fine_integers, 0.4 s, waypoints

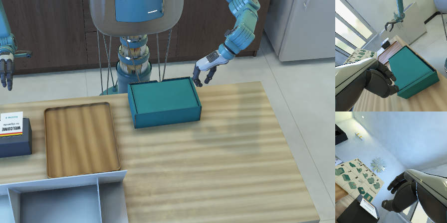R 424 -528 950, 86 -5 -50, 50 -3 87, 31, tips 15 24 125, 21 70 125, 4 70 125. L 545 149 963, 0 -5 -100, -12 99 -5, 12, tips 15 -33 124, 21 -60 125, 4 -60 125. Base. Camera 1799 -344 2222, -66 19 -73, 23 97 5
42387,-52823,94989,16195,15343,8829,3098,1455,2377,12470,2077,6976,12529,388,6975,12550,54545,14929,96332,-1851,31343,-821,1207,1489,-3324,12443,2109,-6038,12518,397,-6024,12489,0,0,0

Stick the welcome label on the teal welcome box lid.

44485,-52639,89571,16195,15346,8824,3103,1466,2354,12473,2075,6981,12527,390,6981,12546,54571,14931,96311,-1850,31349,-816,1219,1493,-3298,12448,2107,-6060,12524,399,-6033,12487,-27,-3,1
